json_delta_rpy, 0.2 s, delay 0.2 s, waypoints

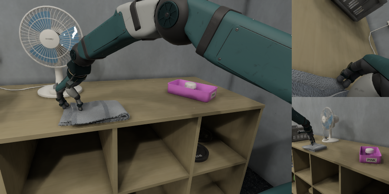R 729 362 706, 14 -20 -97, 67 74 -6, 59, tips 15 11 124, 21 85 125, 4 84 125. Camera 14 336 993, 88 -34 -34, -35 -94 4

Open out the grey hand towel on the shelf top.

{"arm": {"position": {"x": -1.8, "y": -1.5, "z": 0.8}, "rotation": {"roll": -0.7, "pitch": 1.4, "yaw": -0.3}, "grip": 0.51, "thumb": {"thumb_x": 0.0, "thumb_y": 5.0, "thumb_z": 0.0}, "index": {"index_x": 0.0, "index_y": -5.0, "index_z": 0.0}, "middle": {"middle_x": 0.8, "middle_y": -4.7, "middle_z": 0.0}}}
